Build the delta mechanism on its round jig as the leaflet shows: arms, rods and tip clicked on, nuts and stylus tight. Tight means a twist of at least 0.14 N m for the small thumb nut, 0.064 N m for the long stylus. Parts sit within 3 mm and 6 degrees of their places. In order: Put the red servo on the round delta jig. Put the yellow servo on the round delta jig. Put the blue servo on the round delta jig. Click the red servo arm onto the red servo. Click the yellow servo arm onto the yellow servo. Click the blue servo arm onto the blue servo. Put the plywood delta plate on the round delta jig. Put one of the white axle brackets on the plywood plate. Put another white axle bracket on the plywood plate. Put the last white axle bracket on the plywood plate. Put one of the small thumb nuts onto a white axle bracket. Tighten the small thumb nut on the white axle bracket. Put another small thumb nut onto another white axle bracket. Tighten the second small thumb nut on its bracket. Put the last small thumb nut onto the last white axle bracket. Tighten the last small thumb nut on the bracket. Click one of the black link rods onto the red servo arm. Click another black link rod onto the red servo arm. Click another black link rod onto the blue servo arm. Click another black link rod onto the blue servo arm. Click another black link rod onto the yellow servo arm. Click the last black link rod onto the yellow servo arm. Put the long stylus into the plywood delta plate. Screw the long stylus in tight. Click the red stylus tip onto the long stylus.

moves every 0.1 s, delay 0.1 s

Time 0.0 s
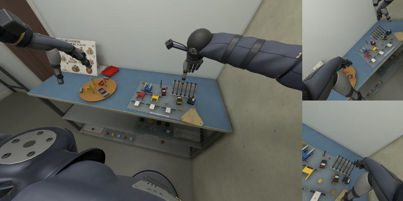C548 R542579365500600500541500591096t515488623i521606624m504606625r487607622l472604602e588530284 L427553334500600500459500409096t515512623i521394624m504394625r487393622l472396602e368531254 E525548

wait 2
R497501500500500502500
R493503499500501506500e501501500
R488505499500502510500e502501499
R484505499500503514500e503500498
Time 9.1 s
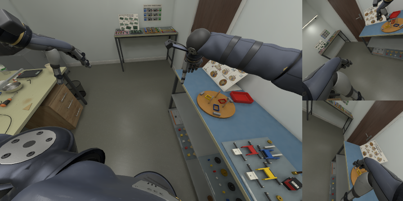C548 R541579366500600500541500591096t515488623i521606624m504606625r487607622l472604602e588533285 L426553333500600500459500409096t515512623i521394624m504394625r487393622l472396602e369531253 E525548

B500500538
R502500500 B500500531
B500500524
L502499501 B500500516
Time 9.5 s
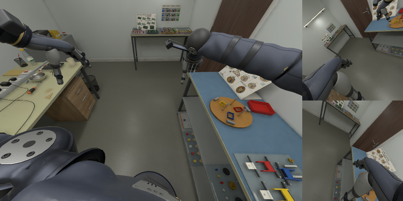C548 R542579366500600500541500591096t515488623i521606624m504606625r487607622l472604602e589533284 L427553333500600500459500409096t515512623i521394624m504394625r487393622l472396602e369531253 E525548

R502500499 B500500508
B502500502
B509500500
B518500499
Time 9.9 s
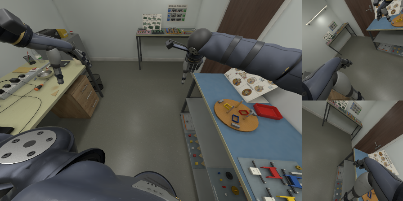C548 R542579366500600500541500591096t515488623i521606624m504606625r487607622l472604602e589533284 L427553334500600500459500409096t515512623i521394624m504394625r487393622l472396602e369531254 E525548

R501502503 L502501503 B528500499
B537500499
B546500499
B553500499
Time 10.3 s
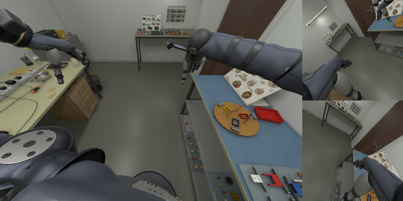C548 R542578366500600500541500591096t515488623i521606624m504606625r487607622l472604602e589533285 L427553334500600501459501409096t515512623i521394624m504394625r487393622l472396602e369531254 E525548

B559500499
B563500499
B566500499
B568500499
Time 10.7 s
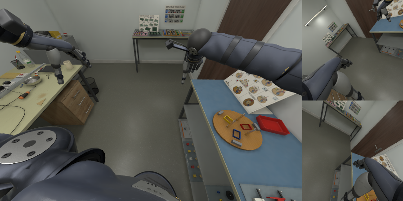C548 R542579366500600500541500591096t515488623i521606624m504606625r487607622l472604602e589533285 L427553334500600500459500409096t515512623i521394624m504394625r487393622l472396602e369531254 E525548

B569500499
B568500499
B565500499
B560500499
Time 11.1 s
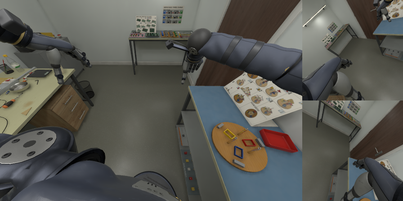C548 R542579365500600500541500591096t515488623i521606624m504606625r487607622l472604602e589533284 L427553334500600500459500409096t515512623i521394624m504394625r487393622l472396602e368531253 E525548

B555500499
B549500499
B542500499
B533500500
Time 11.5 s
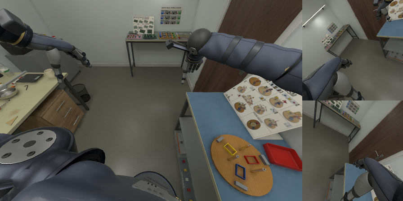C548 R542579365500600500541500591096t515488623i521606624m504606625r487607622l472604602e588533284 L427553334500600500459500409096t515512623i521394624m504394625r487393622l472396602e368531253 E525548

B524500500
B514500500
B505500498
B500500489
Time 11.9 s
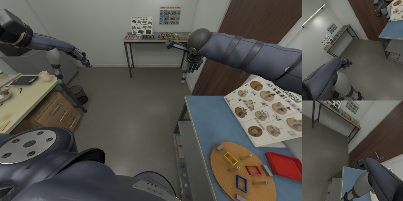C548 R542579365500600500541501591096t515488623i521606624m504606625r487607622l472604602e588533283 L427553333500600500459500409096t515512623i521394624m504394625r487393622l472396602e368531252 E525548

B499500473
R502500499 B500500456
R505501501500501500500 L504500502 B500500443
L505500503 B500500435
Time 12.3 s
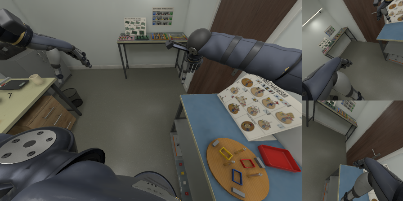C548 R542578366500600500541500591096t515488623i521606624m504606625r487607622l472604602e590533285 L427553334500600500459501409096t515512623i521394624m504394625r487393622l472396602e369531254 E525548

B500500432
R500499498 B500500434
B500500441
B500500452
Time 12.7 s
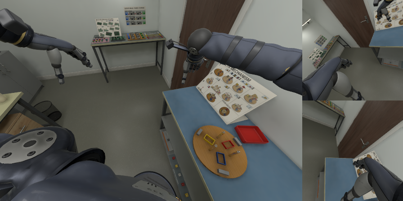C548 R542579365500600500542500591096t515488623i521606624m504606625r487607622l472604602e589533284 L427553334500600500459500409096t515512623i521394624m504394625r487393622l472396602e368531254 E525548

B500500466
R498500501 L499501500 B500500483
L498500499
L497500498
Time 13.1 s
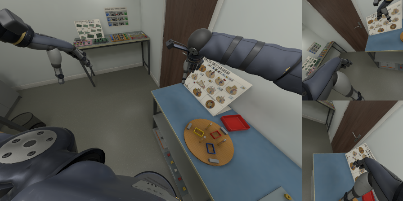C548 R542579365500600500542500591096t515488623i521606624m504606625r487607622l472604602e588533284 L427553334500600500459500409096t515512623i521394624m504394625r487393622l472396602e368531254 E525548

R498500499
hold
hold
hold
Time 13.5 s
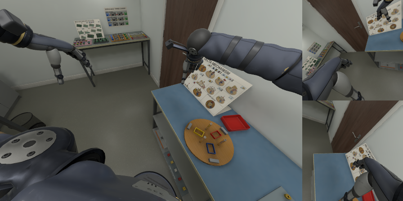C548 R542579365500600500542500591096t515488623i521606624m504606625r487607622l472604602e589533284 L427553334500600500459500409096t515512623i521394624m504394625r487393622l472396602e369531253 E525548

hold
hold
E497500
E481499
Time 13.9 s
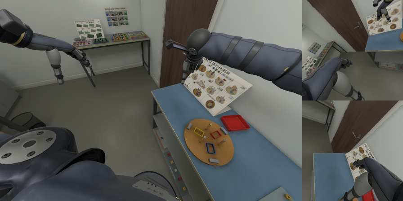C548 R542579365500600500542500591096t515488623i521606624m504606625r487607622l472604602e589533284 L427553333500600500459500409096t515512623i521394624m504394625r487393622l472396602e368531253 E525548

E455498
E423497
E392497
E367496
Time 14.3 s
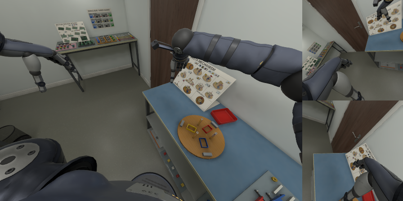C548 R521579371500600500527500596096t515488623i521606624m504606625r487607622l472604602e579533298 L412553321500600500473500404096t515512623i521394624m504394625r487393622l472396602e367531233 E516548

E351495
E344495
E348495
E361495
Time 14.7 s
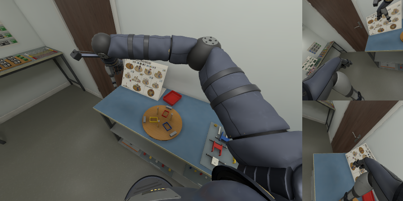C547 R438579359500600500467500595096t515488623i521606624m504606625r487607622l472604602e527533333 L377553257500600500533500406096t515512623i521394624m504394625r487393622l472396602e390532158 E481547

E383496
E412497
E447498
hold
